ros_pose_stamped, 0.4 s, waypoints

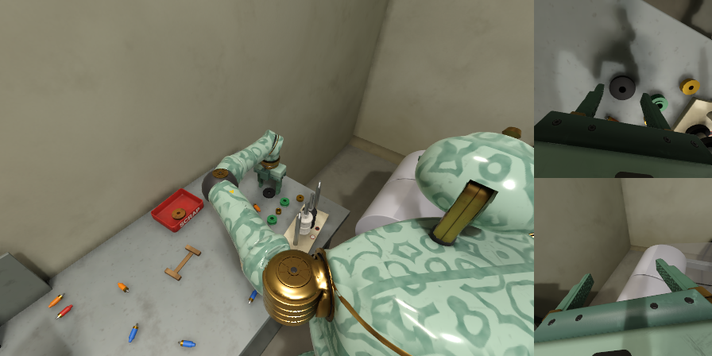R 520 -342 1008, 92 -20 -34, -21 -98 2, 110. L 615 220 838, -1 0 -100, -59 -81 0, 65. Base. Camera -115 312 1594, 72 -8 -69, -11 -99 1
right_pose: {position: {x: 0.5200, y: -0.3416, z: 1.0076}, orientation: {x: 0.815, y: -0.078, z: 0.569, w: 0.070}}
right_gripper: {position: 0.1100}
left_pose: {position: {x: 0.6150, y: 0.2199, z: 0.8379}, orientation: {x: -0.950, y: 0.311, z: 0.003, w: 0.001}}
left_gripper: {position: 0.0647}
base: {forward: 0.0000, left: 0.0000, turn_left: 0.000}

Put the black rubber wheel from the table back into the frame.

right_pose: {position: {x: 0.5203, y: -0.3413, z: 1.0072}, orientation: {x: 0.811, y: -0.079, z: 0.575, w: 0.069}}
left_pose: {position: {x: 0.6154, y: 0.2198, z: 0.8138}, orientation: {x: -0.950, y: 0.311, z: 0.002, w: 0.001}}
base: {forward: 0.0001, left: 0.0001, turn_left: 0.001}
